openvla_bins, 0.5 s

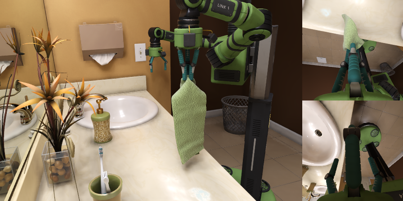R 32 -188 1469, 4 95 32, 49 -29 82, 102. L 116 -77 741, 4 95 32, -82 -15 55, 9. Camera 1272, -4 -95 -32

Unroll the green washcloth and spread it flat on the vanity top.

128 128 128 128 128 128 255 125 127 128 130 157 137 13
